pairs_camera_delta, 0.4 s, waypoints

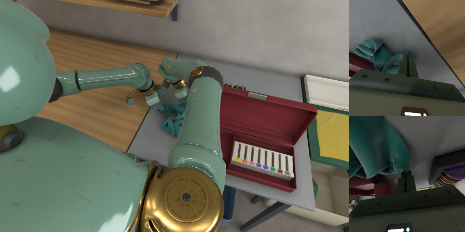R 100 -55 873, 57 63 53, 27 -75 60, 3. L -58 -38 861, 34 52 79, -27 -75 61, 2. Base. Camera 686, 1 -62 -78

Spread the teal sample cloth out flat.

R: position x=-52 y=-36 z=-60 rotation rx=+0.9 ry=-2.4 rz=+0.6 grip=+3 | L: position x=-76 y=-38 z=-61 rotation rx=-0.2 ry=+0.8 rz=+4.4 grip=+3 | base forward=+0 left=+0 turn_left=+0.0
